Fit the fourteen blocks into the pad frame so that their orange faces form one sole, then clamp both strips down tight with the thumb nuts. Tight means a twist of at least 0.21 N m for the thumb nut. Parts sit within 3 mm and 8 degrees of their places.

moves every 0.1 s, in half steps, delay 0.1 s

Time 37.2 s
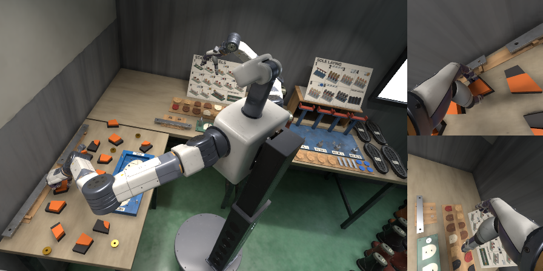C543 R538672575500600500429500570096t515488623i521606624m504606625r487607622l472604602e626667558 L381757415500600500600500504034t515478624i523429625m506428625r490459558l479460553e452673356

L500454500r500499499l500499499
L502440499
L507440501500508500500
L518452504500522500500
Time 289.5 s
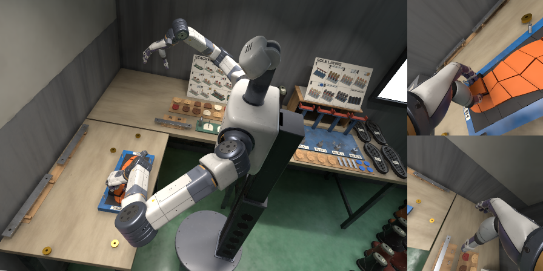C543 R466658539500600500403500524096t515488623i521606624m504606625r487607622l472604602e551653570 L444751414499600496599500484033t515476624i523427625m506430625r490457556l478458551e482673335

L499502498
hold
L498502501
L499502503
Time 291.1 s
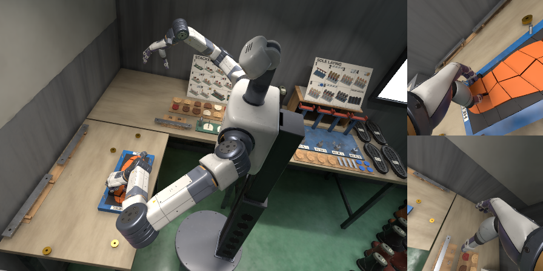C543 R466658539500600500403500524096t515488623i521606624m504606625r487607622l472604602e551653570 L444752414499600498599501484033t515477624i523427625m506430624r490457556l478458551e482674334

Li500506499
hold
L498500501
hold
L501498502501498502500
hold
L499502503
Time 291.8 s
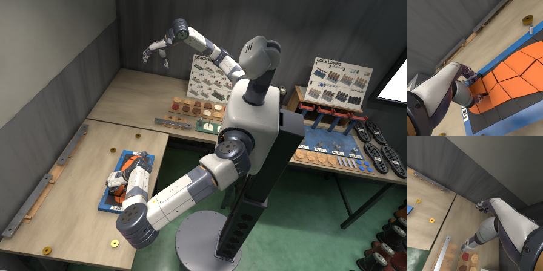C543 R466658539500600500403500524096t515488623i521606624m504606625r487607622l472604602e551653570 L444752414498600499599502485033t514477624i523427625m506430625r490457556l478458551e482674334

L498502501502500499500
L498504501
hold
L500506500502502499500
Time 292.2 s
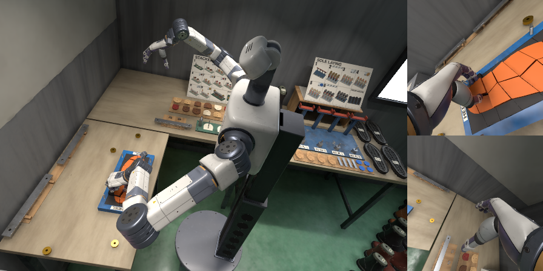C543 R466658539500600500403500524096t515488623i521606624m504606625r487607622l472604602e551653570 L444753414498600499599501485033t514477624i523427625m506430625r490457556l478458551e482675334

L499506498504502500500
L498500501500500500500
hold
hold
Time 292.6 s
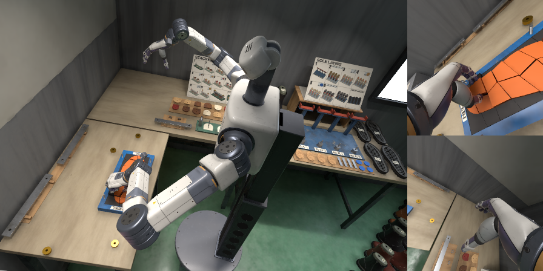C543 R466658539500600500403500524096t515488623i521606624m504606625r487607622l472604602e551653570 L444753415499600500599501485033t514477624i523427625m506430625r490457556l478458551e483675334

hold
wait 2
L500498500503500501500t502484496
L502500499504500504500
L504502498503500505500
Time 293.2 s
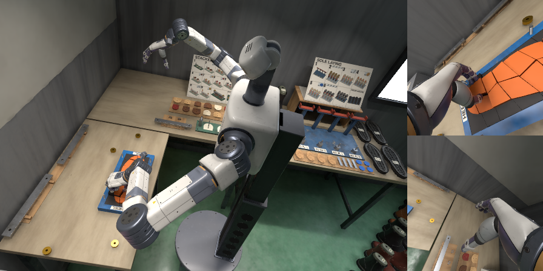C543 R466658539500600500403500524096t515488623i521606624m504606625r487607622l472604602e551653570 L444753415499600500599501485033t514477624i523427625m506430625r490457556l478458551e483675334

L503502501501500506500
L503504501
L501504502502500504500
L500504500
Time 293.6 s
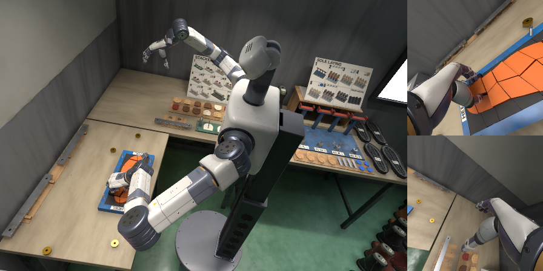C543 R466658539500600500403500524096t515488623i521606624m504606625r487607622l472604602e551653570 L444753414495600502599505485033t515476624i523427625m506430625r490457556l478458551e484676333

hold
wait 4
Lt501492499i500504500m500504499
L500500500t499500500i500501500m500501500
Lt500502500i500498500m500498500
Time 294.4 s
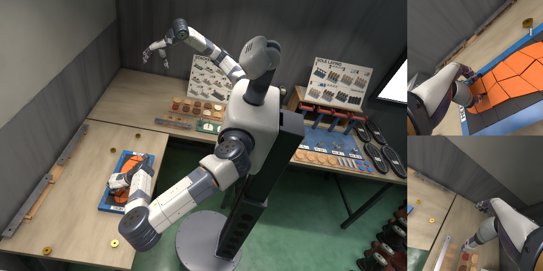C543 R466658539500600500403500524096t515488623i521606624m504606625r487607622l472604602e551653570 L444753414494600502599506485034t515477624i523427625m506430625r490457556l478458551e484676333

L500500500t500504500i500496500m500496500
Lt500506500i500494500m500493500r500501502l500501501
Lt501507500i500496500r500500504l500500503
Lt501506500i500499500r500501504l500501503
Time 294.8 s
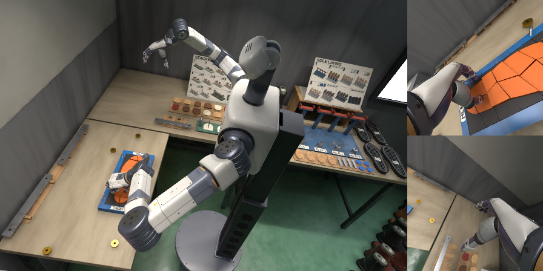C543 R466658539500600500403500524096t515488623i521606624m504606625r487607622l472604602e551653570 L444753414494600502599506485044t514482624i523422625m506424625r490458557l478459552e484676333

L500496500t500511500i500492500m500490500r500503504l501503504
L500490500t500509500r500502504l501502504
L500480500t500506500r500501505l501501503
L502470499r500499503
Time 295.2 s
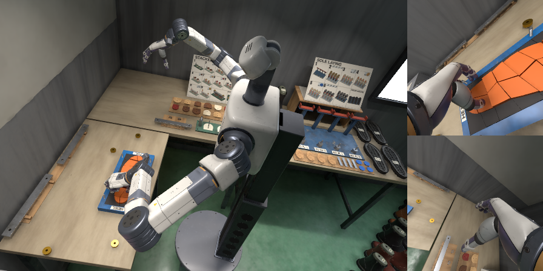C543 R466658539500600500403500524096t515488623i521606624m504606625r487607622l472604602e551653570 L444752414494600502599506485064t515493624i523414625m506414625r490460563l479461557e484675332

L496458500499498498500r500500502l500500502
L489448505498494496500
L481448512500490496500e481476512
L479458515499488494500
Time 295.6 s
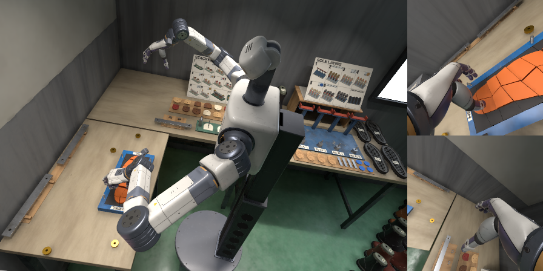C543 R466658539500600500403500524096t515488623i521606624m504606625r487607622l472604602e551653570 L443743415496600502599505488066t515494624i523413625m506413625r490460566l479461559e482671332

L481468512499490494500
L488478506498494496500
L492488502499496498500
L496496500500498500500
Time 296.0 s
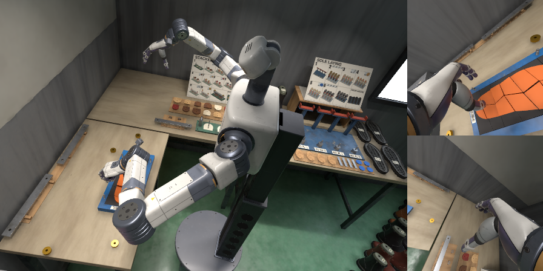C543 R466659539500600500403500524096t515488623i521606624m504606625r487607622l472604602e551653570 L440737417499600501600501494066t515494624i523413625m506413625r490460566l479461559e480669335

hold
hold
hold
B500500497
B500500486
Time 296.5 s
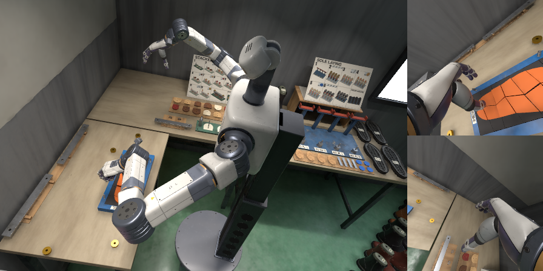C543 R466658540500600500403500524096t515488623i521606624m504606625r487607622l472604602e552653570 L439737417499600501600501494066t515494624i523413625m506413625r490460566l479461559e479669335

B500500471
B500500457
B500500445
B501500436
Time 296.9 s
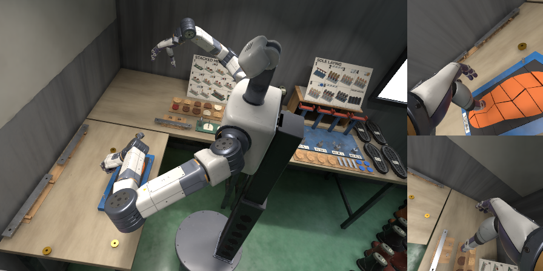C543 R480658552500600501406500535096t515488623i521606624m504606625r487607622l472604602e569653572 L439737434499600501598501482066t515494624i523413625m506413625r490460566l479461559e469669347

B500500429
L500500500 B499500428
B500500429
B501500434
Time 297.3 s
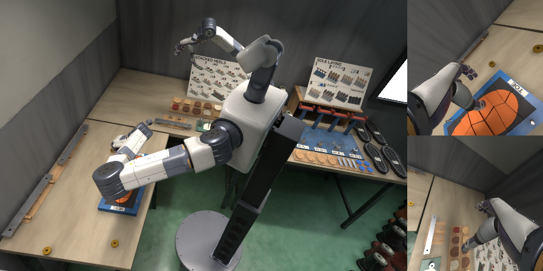C543 R509658570500600500416500554096t515488623i521606624m504606625r487607622l472604602e599653571 L443737464499600501592501462066t515494624i523413625m506413625r490460566l479461559e454669373

B500500441
B500500453
B500500465
B500500480
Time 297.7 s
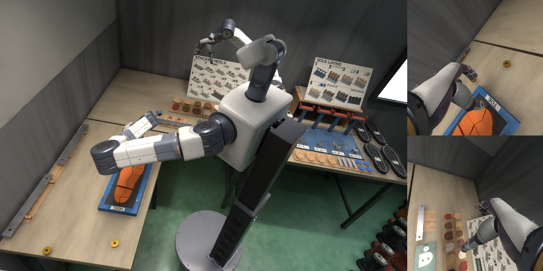C543 R531659579500600500425500566096t515488623i521606624m504606625r487607622l472604602e620653566 L450737484499600501586501448066t515494624i523413625m506413625r490460566l479461559e446669392

hold
hold
L491502500 B500500500
L487502500501498502500
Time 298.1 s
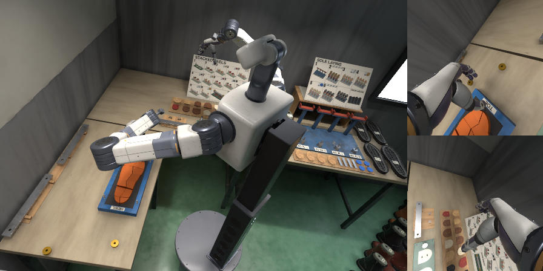C543 R532658579500600500426500567096t515488623i521606624m504606625r487607622l472604602e622653566 L450737485499600502585501447066t515494624i523413625m506413625r490460566l479461559e446669394

L473504500501494502500
L459508498501492502500
L441512499502490504500
L428514499503488505500
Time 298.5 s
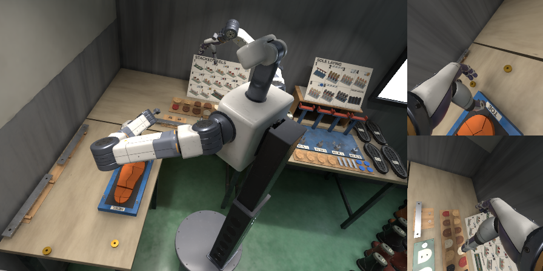C543 R533658580500600500426500567096t515488623i521606624m504606625r487607622l472604602e622653566 L443738485498600502587503451066t515494624i523413625m506413625r490460566l479461559e446669393

L419516499504486507500
L412516500504484507500e499500507
L411516501504482507500
L409516501501484506500
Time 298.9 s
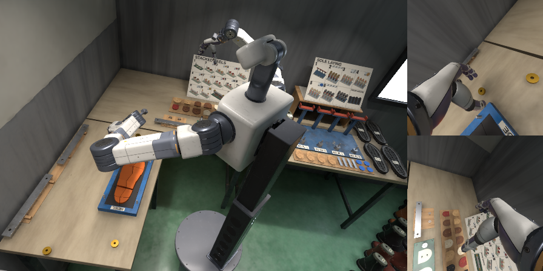C543 R532658579500600500426500567096t515488623i521606624m504606625r487607622l472604602e622653566 L426741485493600504591508460066t515494624i523413625m506413625r490460566l479461559e446670393

L406518501501484506500
L403516500502484508500
L405516499502484508500e501506529
L412518500502484508500
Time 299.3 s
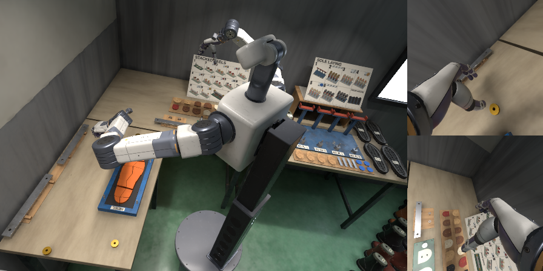C543 R532658580500600500426500567096t515488623i521606624m504606625r487607622l472604602e622653566 L404745484488599503595512472066t515494624i523413625m506413625r490460566l479461559e446671399

L413518501502484508500
L413518501502484508500
L417518500502484508500
L424518500502486508500
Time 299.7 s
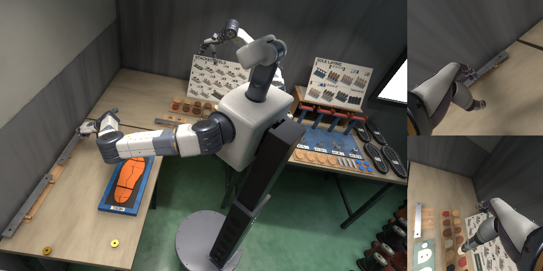C543 R532658580500600500426500567096t515488623i521606624m504606625r487607622l472604602e622653566 L386749484483599503597517484066t515494624i523413625m506413625r490460566l479461559e448674407

L435514499501488506500
R500500500 L451510500500490504500
L466508499e506500535
L478504500502496504500
